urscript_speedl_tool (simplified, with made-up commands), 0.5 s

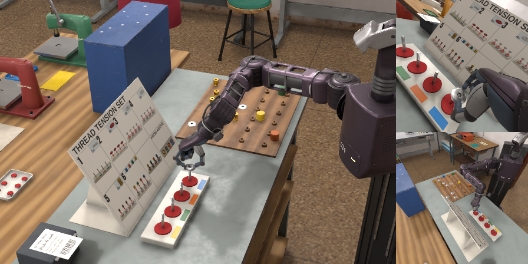R -43 1048 1343, -2 98 -21, -100 0 8, 18, tips 14 18 91, 14 59 92, 5 38 52, -9 36 47, -18 35 43. Base. Camera 1127, -1 57 82, 100 2 0

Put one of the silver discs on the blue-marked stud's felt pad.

speedl(in_tool([-0.013, 0.000, 0.063, 0.00, 0.00, 0.00]), a=5)
rq_move(244)
set_thumb([0.000, 0.000, 0.000])
set_index([0.000, 0.000, 0.000])
set_middle([0.000, 0.000, 0.000])
set_ring([0.000, 0.000, 0.000])
set_little([0.000, 0.000, 0.000])
set_base([0.000, 0.000, 0.000])
